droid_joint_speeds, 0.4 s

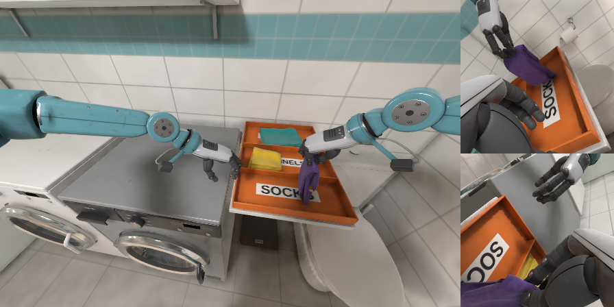R joints 133 49 -124 107 -65 39 137, 531 -173 165, 33 -10 -94, 13 99 -6, 0, tips 15 34 125, 22 50 125, 2 50 125. L joints 120 44 -119 110 121 -27 -29, 478 76 116, 4 -17 -99, -26 95 -17, 42, tips 15 -18 125, 21 -75 125, 4 -75 125. Torso joints 257. Base. Head 9 40. Camera 172 13 471, 76 11 -65, 15 -99 0

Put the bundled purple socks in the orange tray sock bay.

[-0.01, -0.15, -0.03, 0.00, -0.09, -0.07, 0.16, 1.00, 0.000, 0.000, 0.000, 0.000, 0.000, 0.000, 0.000, 0.000, 0.000, 0.00, 0.00, 0.00, 0.00, 0.00, 0.00, 0.00, 0.56, 0.000, 0.000, 0.000, 0.000, 0.000, 0.000, 0.000, 0.000, 0.000, 0.000, 0.000, 0.000, 0.000, 0.00, 0.00]
